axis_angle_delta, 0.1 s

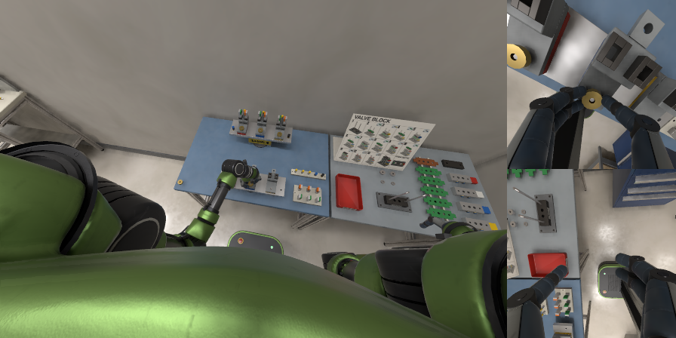R 241 -571 335, 7 -16 -98, -100 -6 -6, 69, tips 0 -44 146, 12 42 147, -12 42 147. L 415 89 105, 0 0 -100, 44 -90 0, 22, tips 0 23 146, 12 -16 147, -12 -17 147. Base. Camera 93 9 962, 43 8 -90, 19 -98 0

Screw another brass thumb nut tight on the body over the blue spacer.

right position: 0.0 0.0 0.0; rotation: -0.99 0.14 -0.04 0.1; gripper: 7.0; thumb: 0.0 0.0 0.0; index: 0.0 0.0 0.0; middle: 0.0 0.0 0.0
left position: 0.0 0.1 -0.1; rotation: 0.10 0.11 -0.99 0.5; gripper: 0.6; thumb: 0.0 -1.4 -0.6; index: 0.0 0.5 -0.3; middle: 0.0 0.7 -0.4
base: 0.0 0.0 0.0
